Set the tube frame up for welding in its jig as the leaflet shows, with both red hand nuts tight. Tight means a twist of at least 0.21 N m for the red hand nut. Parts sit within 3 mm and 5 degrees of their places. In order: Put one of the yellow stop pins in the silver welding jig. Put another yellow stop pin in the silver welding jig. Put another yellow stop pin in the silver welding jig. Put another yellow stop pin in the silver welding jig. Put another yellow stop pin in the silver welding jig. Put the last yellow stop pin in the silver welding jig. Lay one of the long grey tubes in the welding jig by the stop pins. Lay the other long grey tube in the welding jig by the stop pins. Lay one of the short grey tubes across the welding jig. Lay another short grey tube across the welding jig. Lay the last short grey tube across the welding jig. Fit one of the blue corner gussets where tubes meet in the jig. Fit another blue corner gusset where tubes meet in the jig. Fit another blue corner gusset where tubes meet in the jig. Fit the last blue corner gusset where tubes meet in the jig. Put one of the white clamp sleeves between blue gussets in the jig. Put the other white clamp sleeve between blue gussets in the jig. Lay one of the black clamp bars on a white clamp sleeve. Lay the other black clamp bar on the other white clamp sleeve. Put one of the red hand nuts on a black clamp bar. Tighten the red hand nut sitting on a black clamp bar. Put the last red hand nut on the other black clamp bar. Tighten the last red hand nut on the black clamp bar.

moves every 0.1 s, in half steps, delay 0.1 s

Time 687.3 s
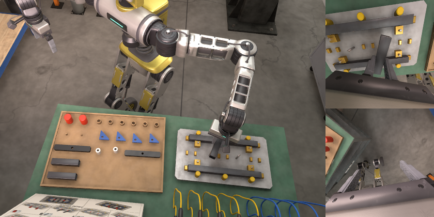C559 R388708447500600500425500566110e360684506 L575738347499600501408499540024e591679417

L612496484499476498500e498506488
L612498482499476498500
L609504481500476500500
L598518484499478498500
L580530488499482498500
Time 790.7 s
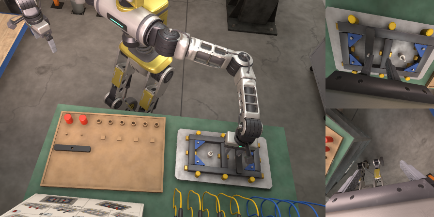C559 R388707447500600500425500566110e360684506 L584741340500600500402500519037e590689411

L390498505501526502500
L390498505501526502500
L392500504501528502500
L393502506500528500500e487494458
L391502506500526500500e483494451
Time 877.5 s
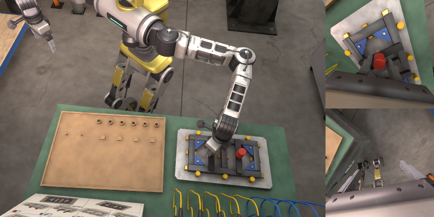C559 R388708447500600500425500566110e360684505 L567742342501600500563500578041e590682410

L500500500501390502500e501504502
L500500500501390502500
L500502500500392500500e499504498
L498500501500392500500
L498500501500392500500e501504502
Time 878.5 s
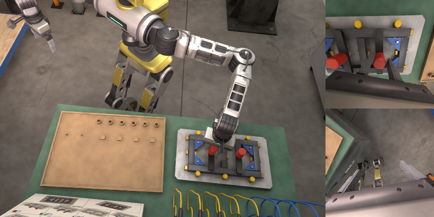C559 R388707447500600500425500567110e360683506 L567742342500600500401500514041e590684410

L500498500500390500500e500506500
L501498502500392500500
L501500502500392500500e501502502
L500500500500392500500
L500500500501390502500e500504500
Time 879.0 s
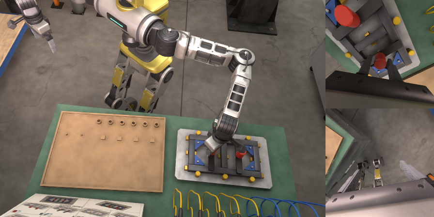C559 R388708447500600500425500566110e360684506 L567742342500600500436500423041e590684410

L500500500501390502500
L500500500500392500500e500506500
L499500498500392500500
L499500498498402501500e498510501
L500500500500440500500
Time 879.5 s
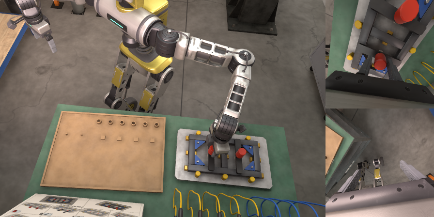C559 R388708447500600500425500566110e360684505 L567742341500600500521500402041e590685410

hold
hold
L500498500500500500460
hold
L500500500
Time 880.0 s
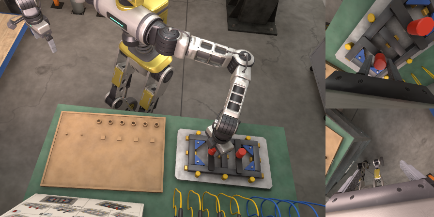C559 R388708447500600500425500566110e360683506 L567742341500600500546500411039e589686410

hold
hold
L499500503500528500500
L501500502500572500500
L501500502500600500500e501500502
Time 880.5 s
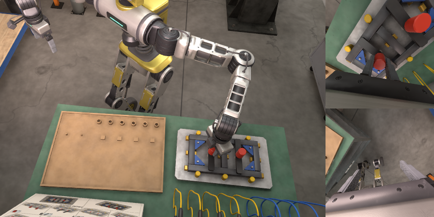C559 R388707446500600500425500566110e360683506 L567742341500600499533499405031e590686410

L499500503500608500500
L499500503500610500500
L499500503499612498500e501498502
L499500503499612498500
L499500503499610498500e501500502
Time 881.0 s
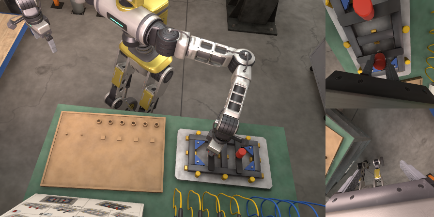C559 R388708446500600500425500566110e360683506 L567742341500600500439499421031e590685410

L499500504499610498500
L499500504499610498500e501498502
L499500504499610498500
L501500504499610498500e501498502
L501500504499612498500
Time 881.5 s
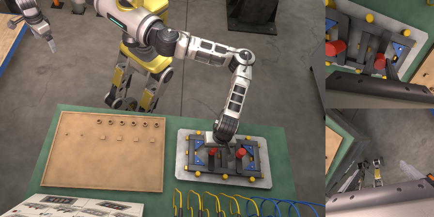C559 R388707446500600500425500566110e360683506 L567742341500600500400500509031e590684410

L501500504499612498500e501498504
L501500504497610499500
L501500504497610499500e501500504
L501500504497610499500
L501500502497610499500e501500504
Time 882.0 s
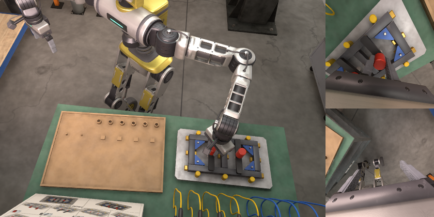C559 R388708446500600500425500566110e360684505 L567742342500600500464500593031e590683410

L501500502497610499500
L501500502497610499500e499502504
L501500502497610499500
L503500501497610499500e501498504
L503500501498610501500
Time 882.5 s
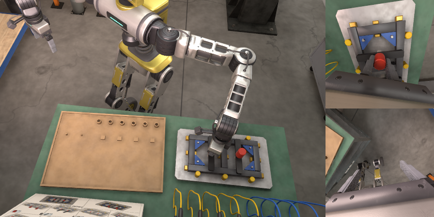C559 R388707447500600500425500566110e360683506 L567742342500600500551500586031e590682410

L503500501498610501500e502500506
L501500502498612501500
L501500502498610501500e501500504
L501500502498582501500
L501500502498538501500
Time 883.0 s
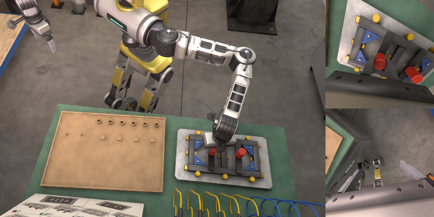C559 R388708447500600500425500566110e360684506 L567742341500600500600500504031e590682410

L501500502498510501500
hold
L500500500500500500500
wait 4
L500500500500500500515
L500500500500500500511
